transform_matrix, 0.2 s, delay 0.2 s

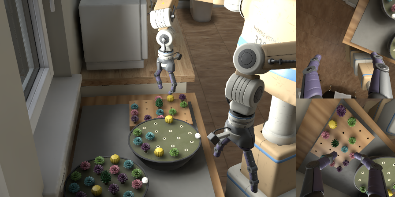R 248 -416 158, 1 0 -100, -21 98 0, 43, tips 0 -30 146, 0 30 146. L 419 232 299, 0 0 -100, 0 -100 0, 126, tips 0 75 146, 0 -74 147. Base. Camera 956 805 982, -39 -76 -53, -88 47 -2
right matrix: -0.978 -0.211 0.011 0.248 -0.211 0.978 0.002 -0.416 -0.011 -0.001 -1.000 0.158; gripper: 0.043; thumb: 0.000 -0.030 0.146; index: 0.000 0.030 0.146
left matrix: 1.000 0.000 -0.003 0.419 0.000 -1.000 -0.001 0.232 -0.003 0.001 -1.000 0.299; gripper: 0.126; thumb: 0.000 0.075 0.146; index: 0.000 -0.074 0.147
base: 0.000 0.000 0.000

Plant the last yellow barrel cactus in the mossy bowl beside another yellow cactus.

right matrix: -0.947 -0.321 0.008 0.189 -0.321 0.947 0.002 -0.479 -0.008 -0.001 -1.000 0.146; thumb: 0.000 -0.029 0.146
left matrix: 1.000 0.000 -0.002 0.419 0.000 -1.000 0.000 0.232 -0.002 0.000 -1.000 0.300
